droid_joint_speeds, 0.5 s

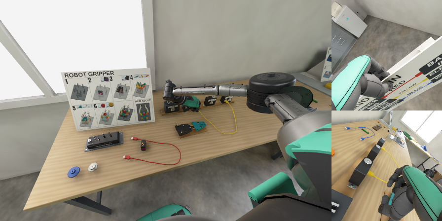R joints 84 45 -102 87 51 -109 144, 505 -364 72, 4 -24 -97, -15 -96 23, 11, tips 17 28 106, 17 65 107, 7 43 74, -10 40 66, -21 39 59. L joints 97 140 -56 113 86 -100 32, 106 625 379, -7 -14 -99, -45 -88 15, 0, tips 14 -38 124, 21 -51 125, 4 -52 124, -13 -52 122, -27 -54 109. Torso joints 295. Base. Camera 113 -30 534, 66 -29 -69, -38 -93 3

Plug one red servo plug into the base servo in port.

[-0.01, -0.04, 0.00, -0.07, 0.00, 0.01, -0.03, 0.88, 0.000, 0.000, 0.000, 0.000, 0.000, 0.000, 0.000, 0.000, 0.000, 0.000, 0.000, 0.000, 0.000, 0.000, 0.000, -0.02, -0.04, -0.01, -0.01, -0.01, 0.00, 0.03, 1.00, 0.000, 0.000, 0.000, 0.000, -0.003, 0.001, 0.000, 0.000, 0.000, 0.001, 0.003, -0.001, 0.000, 0.000, 0.000, 0.000, -0.166, 0.012, 0.291]
